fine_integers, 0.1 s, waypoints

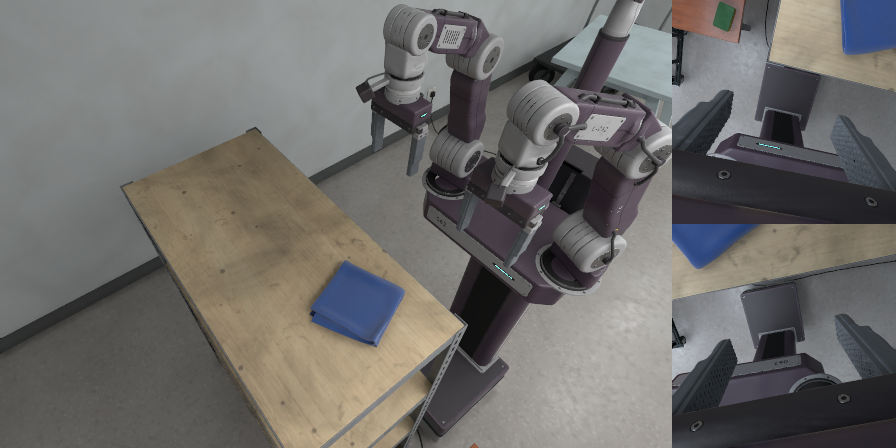R 322 -160 1508, 1 1 -100, 3 -100 -1, 93. L 339 100 1496, 3 1 -100, 1 -100 -1, 93. Camera 824 303 2082, -39 -52 -76, -79 61 -1
32226,-15950,150774,-31278,-525,-231,9300,33946,9956,149650,-31328,-151,-446,9300

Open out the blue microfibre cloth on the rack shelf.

36155,-17521,148936,-31114,-1126,-694,8300,37666,7029,147408,-31194,-427,-1589,8300
